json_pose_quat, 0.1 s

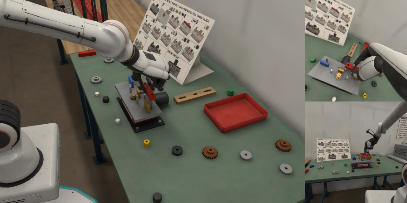R 526 127 142, -3 18 -98, 99 16 0, 4, tips 23 48 177, 24 82 179, 9 64 89, -15 61 79, -31 59 72. Base. Camera 358 -676 755, 17 75 -64, 98 -22 0
{"arm": {"position": [0.526, 0.127, 0.142], "rotation": [0.069, -0.645, -0.758, -0.062], "gripper": 0.004, "thumb": [0.023, 0.048, 0.177], "index": [0.024, 0.082, 0.179], "middle": [0.009, 0.064, 0.089], "ring": [-0.015, 0.061, 0.079], "little": [-0.031, 0.059, 0.072]}, "base": [0.000, 0.000, 0.000]}

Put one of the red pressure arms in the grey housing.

{"arm": {"position": [0.527, 0.127, 0.141], "rotation": [0.070, -0.644, -0.759, -0.061], "gripper": 0.000, "thumb": [0.027, 0.072, 0.169], "index": [0.026, 0.059, 0.170], "middle": [0.009, 0.064, 0.088], "ring": [-0.015, 0.062, 0.079]}}
